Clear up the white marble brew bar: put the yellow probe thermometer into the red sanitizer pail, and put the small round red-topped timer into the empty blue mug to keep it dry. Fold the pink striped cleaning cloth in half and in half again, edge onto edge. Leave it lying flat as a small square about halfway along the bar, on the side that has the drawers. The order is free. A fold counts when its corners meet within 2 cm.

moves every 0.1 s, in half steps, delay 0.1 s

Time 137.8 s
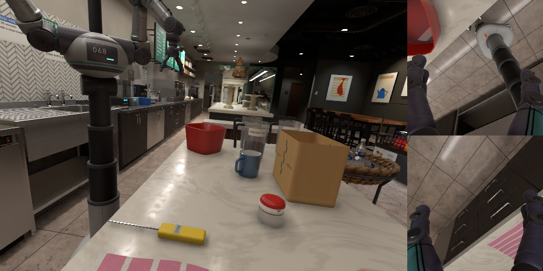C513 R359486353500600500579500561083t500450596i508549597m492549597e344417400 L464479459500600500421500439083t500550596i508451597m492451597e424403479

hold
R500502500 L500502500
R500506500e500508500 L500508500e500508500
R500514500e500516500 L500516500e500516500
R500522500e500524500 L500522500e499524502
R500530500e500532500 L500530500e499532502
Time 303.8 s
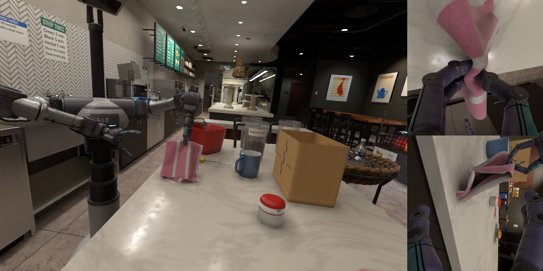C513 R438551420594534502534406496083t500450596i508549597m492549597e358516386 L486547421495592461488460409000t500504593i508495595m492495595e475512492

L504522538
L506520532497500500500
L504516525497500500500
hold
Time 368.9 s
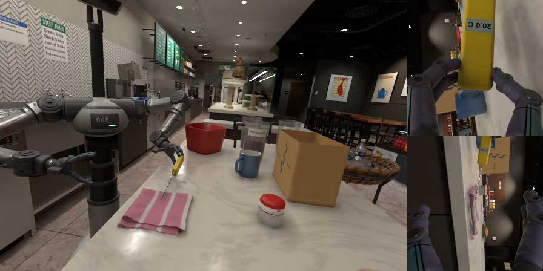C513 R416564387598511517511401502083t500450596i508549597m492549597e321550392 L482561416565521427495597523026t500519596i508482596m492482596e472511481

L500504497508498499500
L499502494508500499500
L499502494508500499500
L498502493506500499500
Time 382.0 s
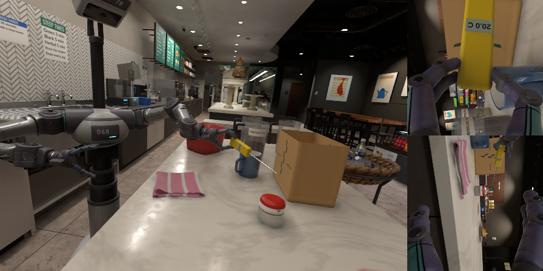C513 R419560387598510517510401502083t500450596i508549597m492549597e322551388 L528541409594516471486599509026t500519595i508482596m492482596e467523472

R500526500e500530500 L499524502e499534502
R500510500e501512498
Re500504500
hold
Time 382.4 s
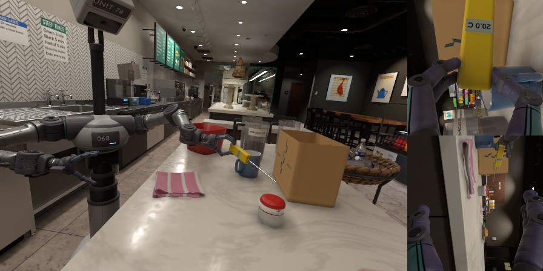C513 R419563387598510517510401502083t500450596i508549597m492549597e322554388 L528544409594516471487599509026t500519595i508482596m492482596e467527473

hold
hold
L517504487499502504500
L534508473500504507500
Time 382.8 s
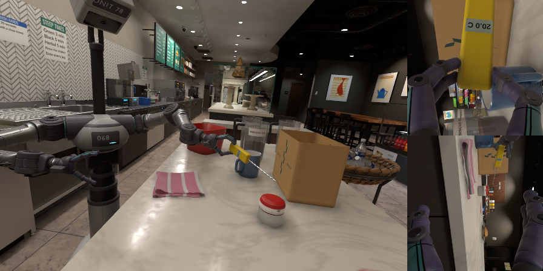C513 R419563387598510517510401502083t500450596i508549597m492549597e322554388 L530544409594517471485598509026t500519595i508482596m492482596e467528471

L541514471500506507500
L536518474498506506500
L525528483498504503500
L515538493499502502500
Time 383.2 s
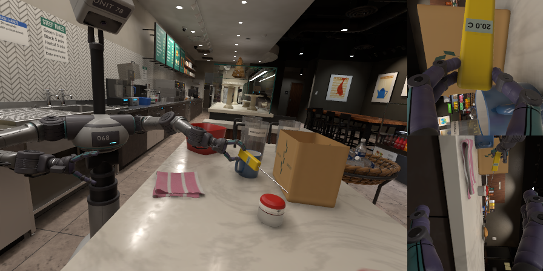C513 R419563387598510517510401502083t500450596i508549597m492549597e322554388 L537548403592521467481598509026t500519595i508482596m492482596e464536463

L507540500
L502540504
L499540504
L499538504
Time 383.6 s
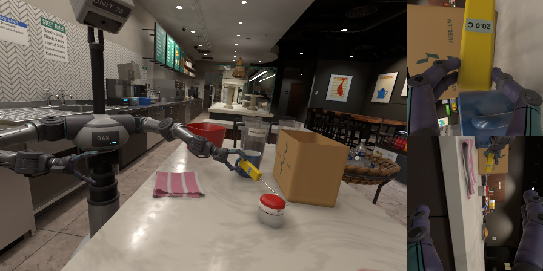C513 R419563387598510517510401502083t500450596i508549597m492549597e322554388 L538558403592521467481598509026t500519595i508482596m492482596e463544461

L500532503
L500526503
hold
hold
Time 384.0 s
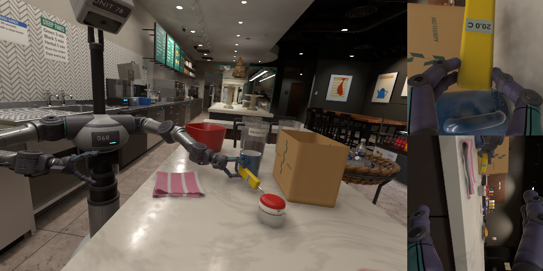C513 R419563387598510517510401502083t500450596i508549597m492549597e322554388 L538563404592521467481598509026t500519595i508482596m492482596e464546461

L500500500
hold
hold
L500498500500504500500
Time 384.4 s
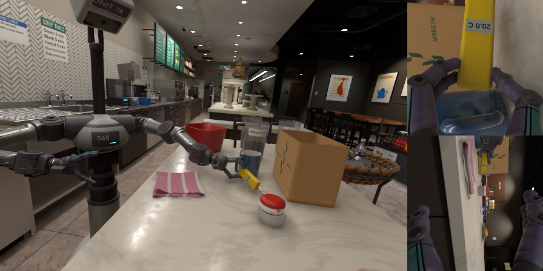C513 R419563387598510517510401502083t500450596i508549597m492549597e322554388 L538564404592521467481598509026t500519595i508482596m492482596e464546461

L501498498500510500500
L504498498500514497500
L502500497500516497500
L501500496501516496500
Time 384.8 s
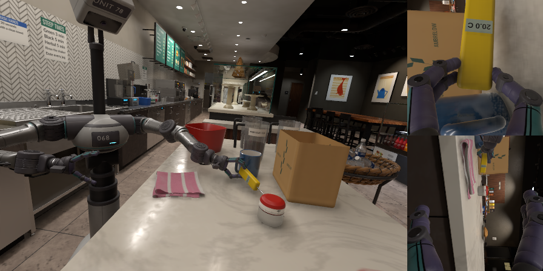C513 R419563387598510517510401502083t500450596i508549597m492549597e322554388 L539563403589520460483598511026t500519595i508482596m492482596e465545462

L501500496501516496500
L501498496501516496500
L501498496501518496500
L498500496500518497500
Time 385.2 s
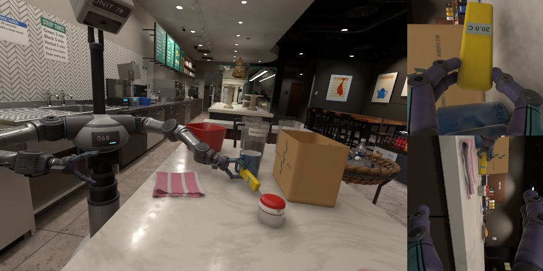C513 R419563387598510517510401502083t500450596i508549597m492549597e322554388 L539563402584517448488598513026t500519595i508482596m492482596e467545465

L496500495501518498500
L496498495501518498500
L496498495500518500500
L495500496499516502500
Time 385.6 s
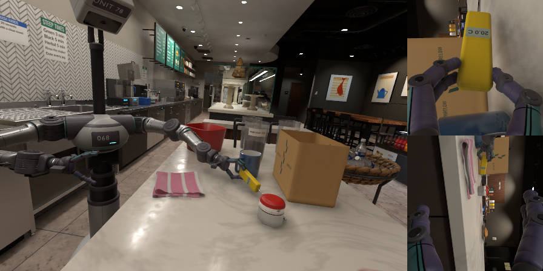C513 R419563387598510517510401502083t500450596i508549597m492549597e322554388 L538564401577517438490598515026t500519595i508482597m492482595e469545468

L497500498500512500500
hold
hold
hold
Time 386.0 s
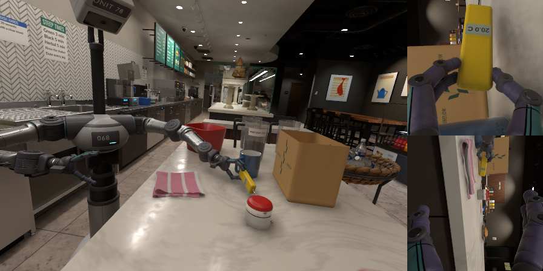C513 R419563387598510517510401502083t500450596i508549597m492549597e322554388 L538564400573517434491598516026t500519595i508482597m492482595e469545469

hold
hold
L497496500
hold
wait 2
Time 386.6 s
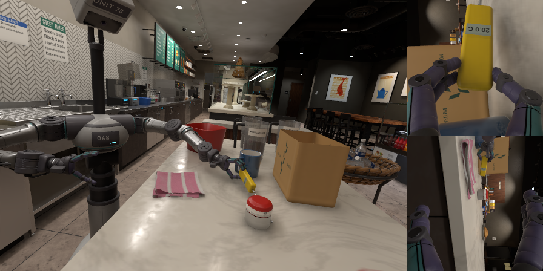C513 R419563387598510517510401502083t500450596i508549597m492549597e322554388 L537563400574517434491598516026t500519595i508482597m492482595e470545469

L496500499499506504500
L491498499498510506500
L488498499497512508500t500471484i500525487m500524490
L487498498497514510500
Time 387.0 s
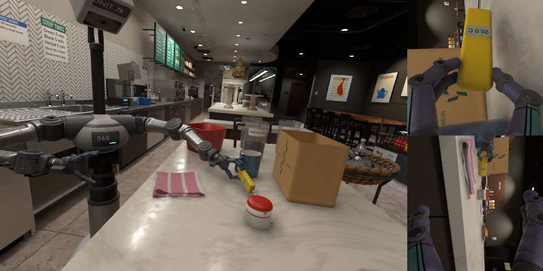C513 R419563387598510517510401502083t500450596i508549597m492549597e322554388 L536563400569519430488598515026t500519595i508482597m492482595e471544471

L482498497499518509500
L482498497499520504500
L484498498499518502500
L487500498500514500500
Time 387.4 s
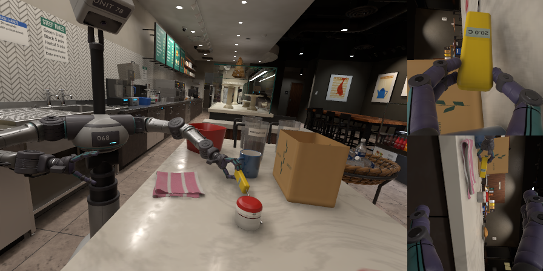C513 R419563387598510517510401502083t500450596i508549597m492549597e322554388 L532563399559521422486598516026t500519596i508482596m492482595e472544475

L491500499
hold
hold
hold
L497494498503504502500
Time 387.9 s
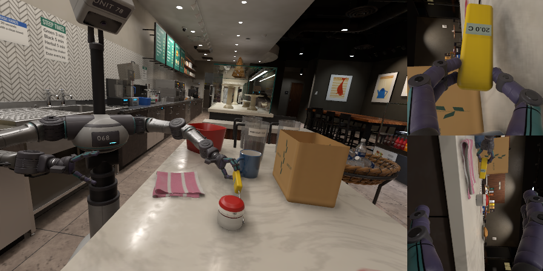C513 R419563387598510517510401502083t500450596i508549597m492549597e322554388 L531563399557521420487598517026t500519596i508482596m492482595e473544476

L495488494506508502500
L491484491509510501500
L490482490512512501500
L491480489512512501500
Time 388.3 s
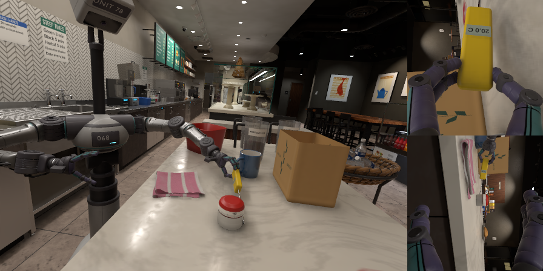C513 R419563387598510517510401502083t500450596i508549597m492549597e322554388 L530561397552526418487597523026t500519596i508482596m492482595e471540473

L488480489512514501500
L487482491510516500500
L488486493506516499500m500523491
L487492498503518500500
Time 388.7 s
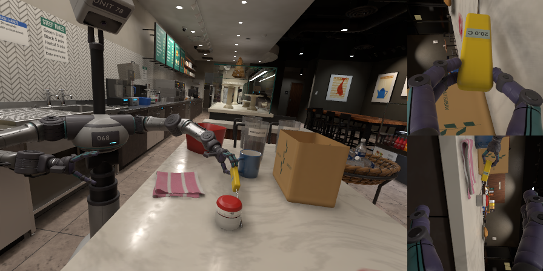C513 R419563387598510517510401502083t500450596i508549597m492549597e322554388 L528558395543533416489594531026t500519596i508482596m492482595e469539469

L486496499503520500500
L486498502502518501500
L484498501500518500500
L487498501500516500500
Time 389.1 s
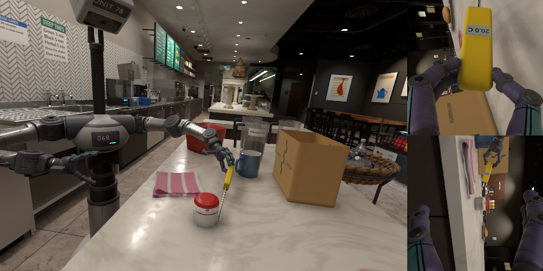C513 R419563387598510517510401501083t500450596i508549597m492549597e322554388 L525557395532534412493594534026t500519596i508482596m492482595e469541469

L490498503500512500500
L493498502
hold
L498498499500502500500
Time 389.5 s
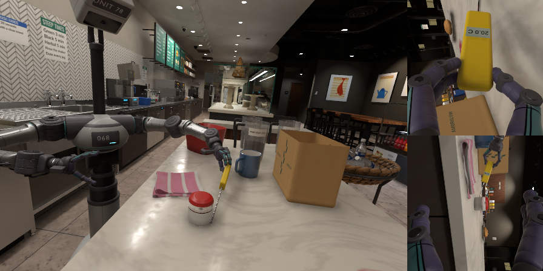C513 R419563387598510517510401502083t500450596i508549597m492549597e322554388 L523557395526534410496594534026t500519596i508482596m492482595e469541470

hold
L499500502
hold
hold
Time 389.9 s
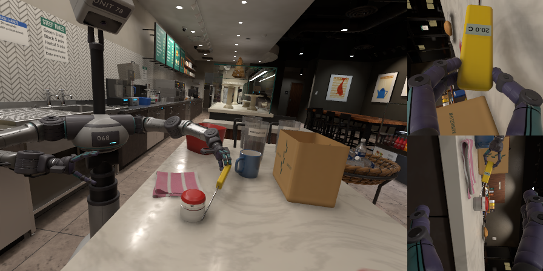C513 R419563387598510517510401502083t500450596i508549597m492549597e322554388 L523557395525534409496594534026t500519596i508482596m492482595e469541469

L494500501498504499500
L489502502497510500500
L483504503496514499500
L482504504496516499500
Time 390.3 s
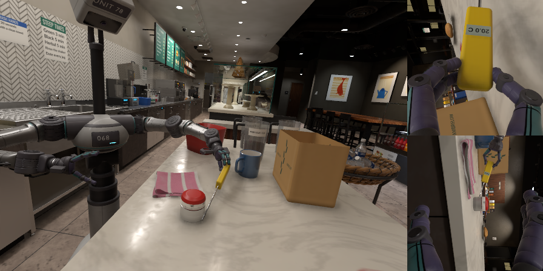C513 R419563387598510517510401502083t500450596i508549597m492549597e322554388 L522557395523533408498594533026t500519596i508482596m492482595e470541470

L481502506496518499500
L481504509497518500500
L483502510497516500500
L489500509497514500500
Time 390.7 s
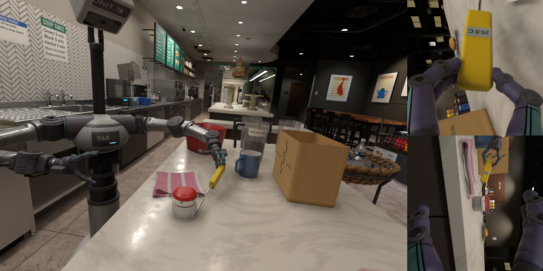C513 R419563387598510517510401501083t500450596i508549597m492549597e322554388 L517558396510530405502595531026t500519596i508482596m492482595e472542474

L494500505
hold
hold
hold
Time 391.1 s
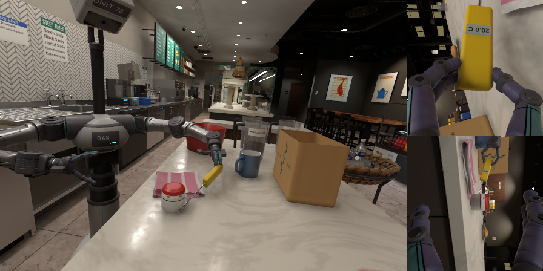C513 R419563387598510517510401502083t500450596i508549597m492549597e322554388 L516559397506529405504595530026t500519596i508482596m492482595e472542474

L504492501498494503500
L509486504495484506500
L508478513495476511500
L501474523497472515500
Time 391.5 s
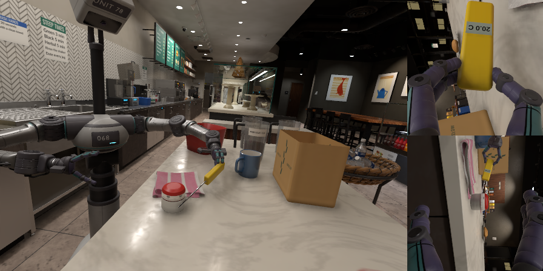C513 R419563387598510517510401501083t500450596i508549597m492549597e322554388 L518557397512528405499596528026t500519596i508482596m492482596e473541476

L495474531499468519500
L491474533499468522500
L490474535499468522500
L491474533499468522500
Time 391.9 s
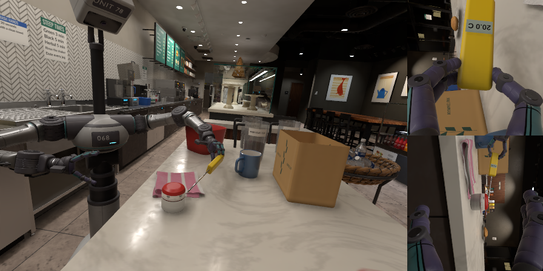C513 R419563387598510517510401502083t500450596i508549597m492549597e322554388 L516551404532530410477595523026t500519595i508482596m492482596e473527489

L491476533499468522500
L491476533499468522500
L490476530499468522500
L491478526499468522500
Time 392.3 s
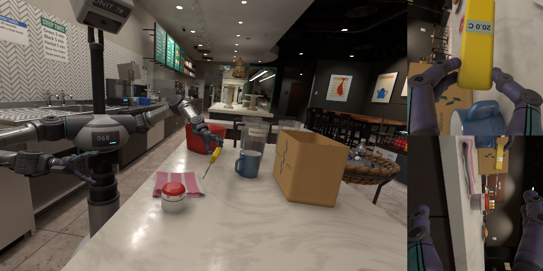C513 R419563387598510517510401502083t500450596i508549597m492549597e322554388 L514546411547535419457589514026t500519595i508482596m492482596e467514491

L490482525499468522500
L490484525499468522500
L488486523499468522500
L486486522499468522500
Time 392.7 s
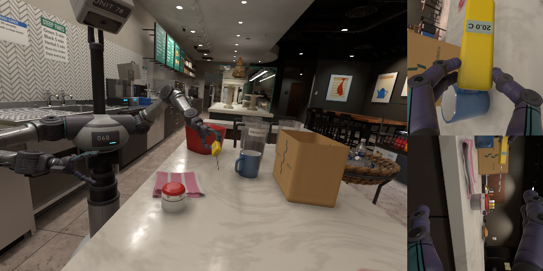C513 R419563387598510517510401502083t500450596i508549597m492549597e322554388 L512543416559543431441581501026t500519595i508482596m492482596e456503487

L486488522496468519500
L486490522488468516500e459478488
L485494521484470515500e480486507
L482496521482470514500e488488516
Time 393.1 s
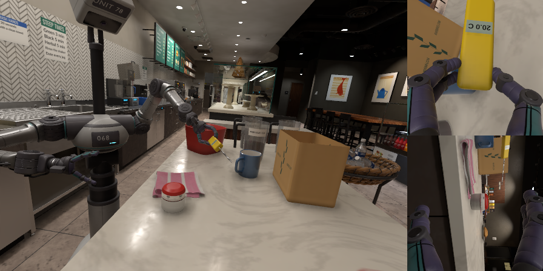C513 R419563387598510517510401501083t500450596i508549597m492549597e322555388 L509541421567547442433572481026t500519595i508482596m492482596e447498484

L482498521481470513500e491490516
L480498520479470512500e492492514
L480500520479468512500e492492511
L479502519481468513500e490492507
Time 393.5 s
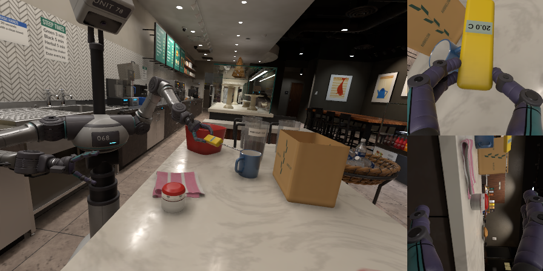C513 R419563387598510517510401502083t500450596i508549597m492549597e322554388 L505541426575545452435561455026t500519595i508482596m492482596e445496487

L477504518481470513500
L477504518481470513500
L477506518481470513500
L475508517479470512500
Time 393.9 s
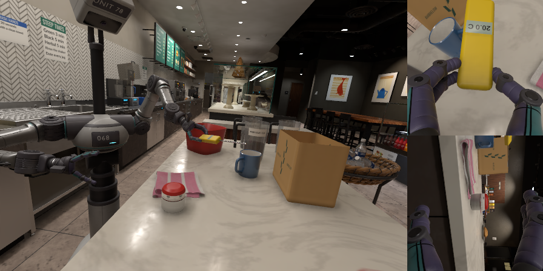C513 R419563387598510517510401502083t500450596i508549597m492549597e322554388 L501542430580547463442547433026t500519595i508482596m492482596e442494487

L475508517479470512500
L474510518481470513500
L473512520481470513500
L471512519481470513500
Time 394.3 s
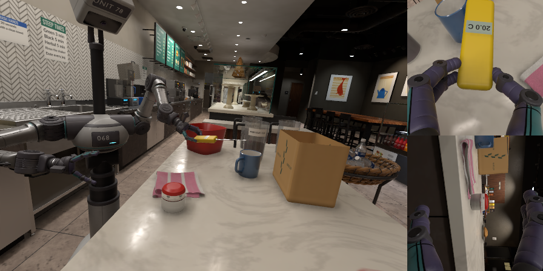C513 R419563387598510517510401502083t500450596i508549597m492549597e322554388 L496544433583549473454533418026t500519595i508482596m492482596e440493487

L473514520481470513500
L476516520481470513500
L479518519479468512500
L480520517479468512500
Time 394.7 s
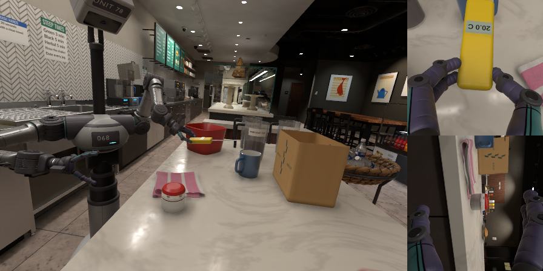C513 R419563387598510517510401502083t500450596i508549597m492549597e322554388 L490548438583554485474513404026t500519595i508482596m492482596e437492486

L483520517481470513500
L485520517482470511500
L488522516488470506500
L489526515496468502500
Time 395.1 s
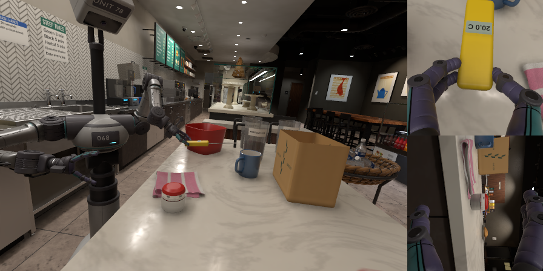C513 R419563387598510517510401502083t500450596i508549597m492549597e322554388 L487552441581558495493500400026t500519595i508482596m492482596e437493485

L488536516500468500500
L487546521500470500500
L490550520500480500500
L495548514
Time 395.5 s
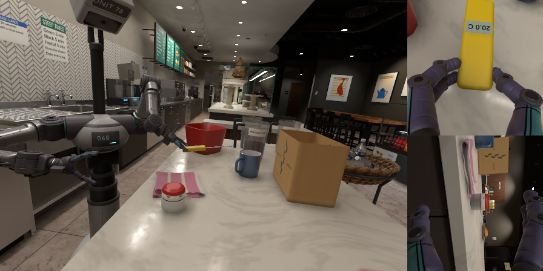C513 R419563387598510517510401502083t500450596i508549597m492549597e322554388 L484562445580559513516500401026t500519595i508482596m492482596e437496476

L497544508
L498538503
L500530500
L500524500
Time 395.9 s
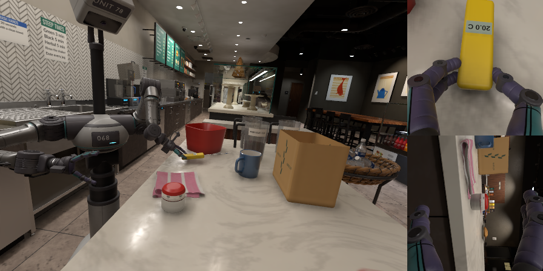C513 R419563387598510517510401502083t500450596i508549597m492549597e322554388 L484570446580559513517500401026t500519595i508482596m492482596e438499470

hold
hold
L500500500
L500500500
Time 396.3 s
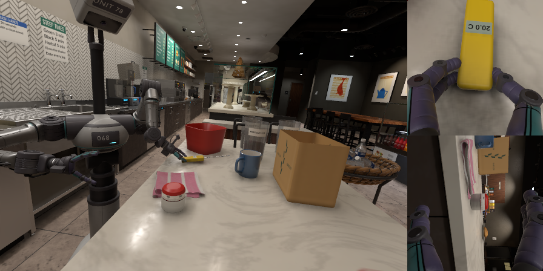C513 R419563387598510517510401502083t500450596i508549597m492549597e322554388 L484572446580559513517500401026t500519595i508482596m492482596e439500469

Lt500477489i500520491m500518494
Lt500491498i500507498m500506499
Lt500501500i500500501m500500501
Li500499500m500499500
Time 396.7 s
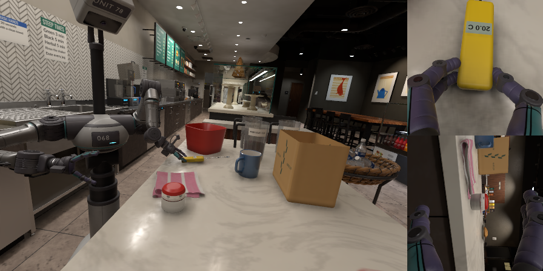C513 R419563387598510517510401502083t500450596i508549597m492549597e322554388 L484572446580559513517500401028t500520596i508481596m492481596e439500469

Lt500501500
Li500500499m500499499
Lt500502500i500498500m500498500
Lt500506500i500494500m500493500
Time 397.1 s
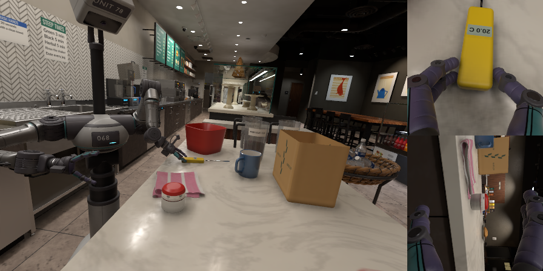C513 R419563387598510517510401502083t500450596i508549597m492549597e322554388 L484572446580559513517500401032t500522596i508480596m492479596e439500469

Lt500510500i500490501m500490501
Lt500511500i500489500m500489500
Lm500492500
Lt500504500i500495500
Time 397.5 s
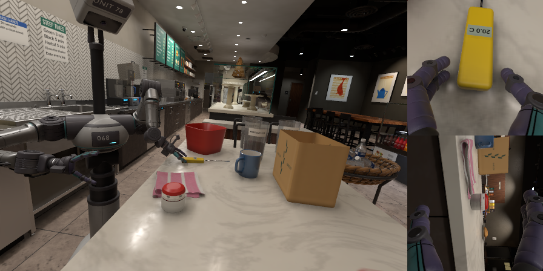C513 R419563387598510517510401502083t500450596i508549597m492549597e322554388 L484572446580559513517500401050t500532596i508470597m492470597e439500469

hold
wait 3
R500498500
R500490500e500488500 L500490500e496490499
R500474500e500472500 L500472500e496474499
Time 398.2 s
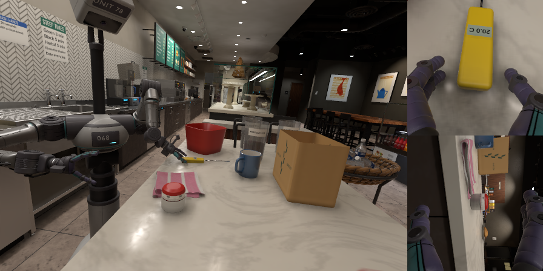C513 R419562387598510517510401501083t500450596i508549597m492549597e322554388 L484571446580559513517500401056t500534596i508467597m492467596e438499469

R500458500e500458500 L499456502e496458502
R499450502e500452500 L499450502e499452504
R499448502e500452500 L500450500e499452504
R500454500e500456500 L500456500e500456500
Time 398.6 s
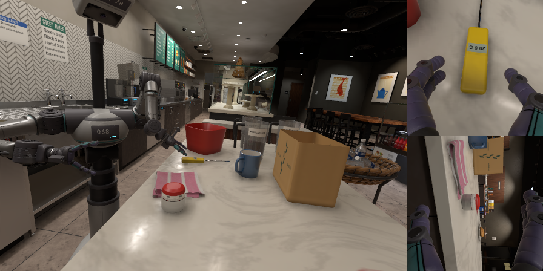C513 R419552387598510517510401502083t500450596i508549597m492549597e322544388 L484561446580559513517500401056t500534596i508467597m492467596e438490470

R500466500e500464500 L500468500e503462492
L500484500e503480492
hold
hold
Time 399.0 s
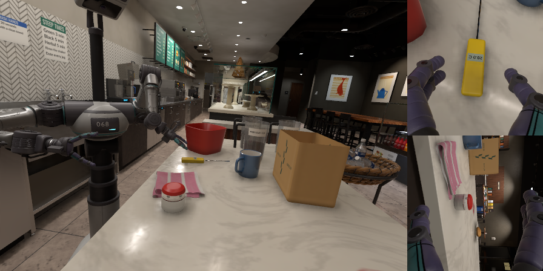C513 R419548387598510517510401501083t500450596i508549597m492549597e322539388 L484557446580559513517500401056t500534596i508467597m492467596e438485469

hold
hold
L499496484500510500500t500501500i500499500m500499500
L498494466500518497500
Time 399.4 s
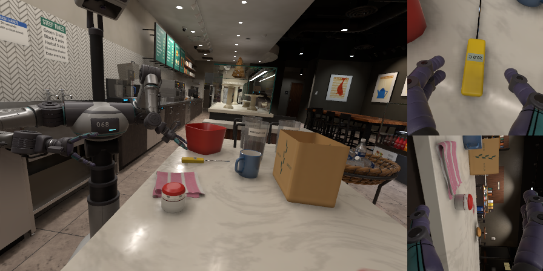C513 R419548387598510517510401501083t500450596i508549597m492549597e322539388 L484557445580559511514500401056t500534596i508467597m492467596e438485469

L496490448498526496500t500503500i500497500m500497500
L496490438498532496500t500501500i500499500m500499500
L494488434498534496500t500503500i500497500m500497500
L494488434498534496500t500501500i500499500m500499500
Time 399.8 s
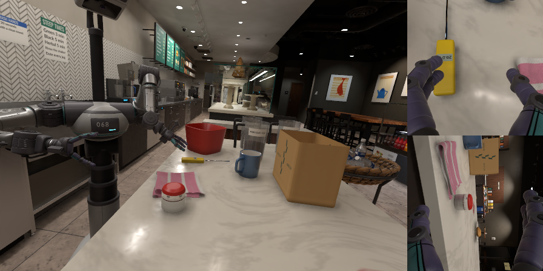C513 R419548387598510517510401502083t500450596i508549597m492549597e322539388 L483555434582557496496499400060t500536596i508465597m492465596e437486468

L495488432498536496500t500504500i500496500m500496500
L497488433498536496500t500501500i500499500m500499500
L497488433498534496500t500504500i500496500m500496500
L497488433498534496500t500501500i500499500m500499500
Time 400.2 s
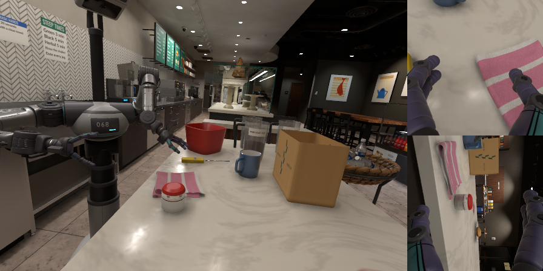C513 R419548387598510517510401502083t500450596i508549597m492549597e322539388 L482552418579554472467498405065t500539596i508462597m492462597e438488465

L495488432498536496500t500504500i500496500m500496500
L494488434497536498500t500501500i500499500m500499500
L497488433497534498500t500504500i500496500m500496500
L497488433498534496500t500501500i500499500m500499500
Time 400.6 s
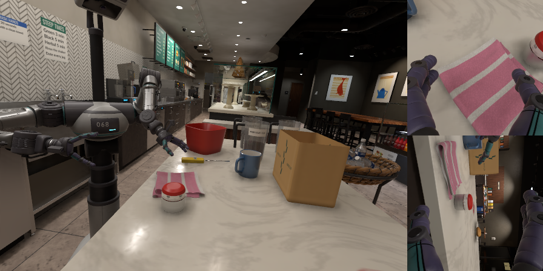C513 R419548387598510517510401502083t500450596i508549597m492549597e322539388 L482550403571551451444497417071t500542596i508459597m492460597e440490463

L497488433496534495500t500504500i500496500m500496500
L497488433496534495500t500501500i500499500m500499500
L497488433498534496500t500504500i500496500m500496500
L495490432498536496500t500501500i500499500m500499500
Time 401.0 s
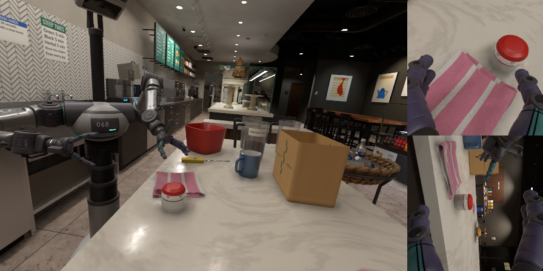C513 R419548387598510517510401502083t500450596i508549597m492549597e322539388 L481547388558548434425499433077t500545596i508456597m492457597e443495460

L496492430498536496500t500504500i500496500m500496500
L499496430498532496500t500501500i500499500m500499500
L501508441497526498500t500504500i500496500m500496500
L501520458498518499500
